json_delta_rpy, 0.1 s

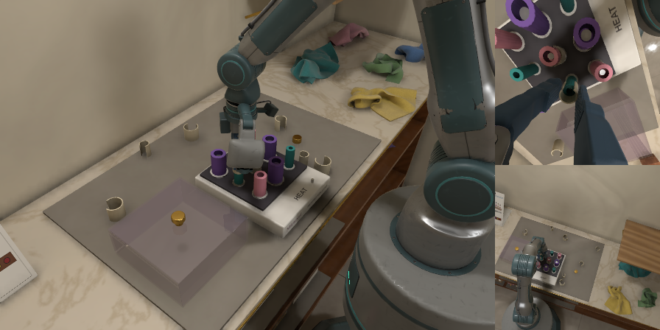R 467 -63 134, 2 0 -100, -44 90 -1, 28. Camera 239 601 727, 23 -73 -65, -95 -31 1

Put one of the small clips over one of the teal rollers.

{"arm": {"position": {"x": -0.3, "y": 0.0, "z": -9.7}, "grip": 0.00}}
